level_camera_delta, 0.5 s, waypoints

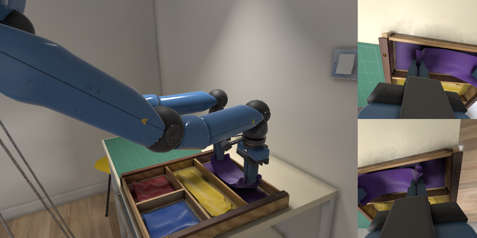R 200 432 681, -3 100 7, 38 8 -92, 7. L 128 431 846, 1 100 -3, 37 -4 -93, 9. Base. Camera 1286, -2 31 95, 100 7 0

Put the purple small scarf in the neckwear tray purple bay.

R496515499500500500499 L495516500500500500496 B500500500
